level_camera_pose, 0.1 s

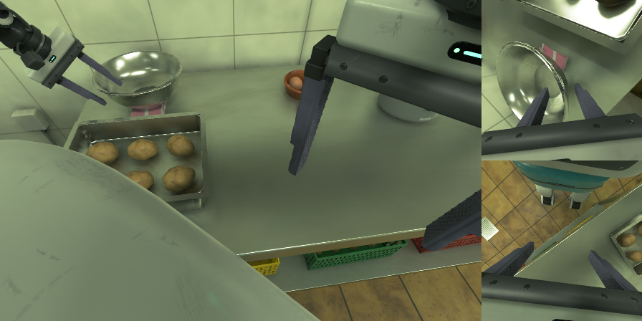R 121 202 125, 0 100 0, -80 0 60, 128. L -374 383 574, 38 85 35, -65 52 -55, 60. Camera 456, 0 77 64, 100 0 0
R530551281500600500420500560128 L407596393538585535435552445060

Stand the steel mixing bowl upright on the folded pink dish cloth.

L405593392538585535435552445060
